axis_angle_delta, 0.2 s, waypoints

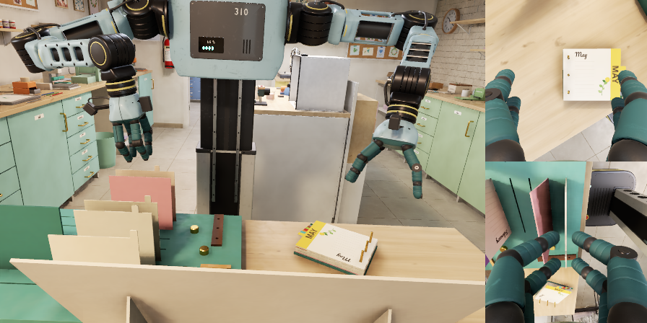R 345 -183 199, -4 17 -98, -100 0 4, 13, tips 19 -15 131, 19 14 131, -19 14 131, -19 -14 131. L 426 347 180, 36 -23 -91, -54 -84 0, 112, tips 18 66 131, 19 -66 131, -19 -66 131, -19 66 131. Base. Camera 1062 40 441, -94 2 -33, 0 100 4

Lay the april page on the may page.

right position: -0.5 -0.1 -3.0; gripper: 1.2; thumb: 0.0 0.1 0.0; index: 0.0 0.0 0.0; middle: 0.0 0.0 0.0; ring: 0.0 0.1 -0.1
left position: 0.0 0.1 0.0; rotation: 0.81 0.57 0.11 0.1; thumb: 0.0 0.0 0.0; index: 0.0 0.0 0.0; middle: 0.0 0.0 0.0; ring: 0.0 0.0 0.0
base: 0.0 0.1 0.0
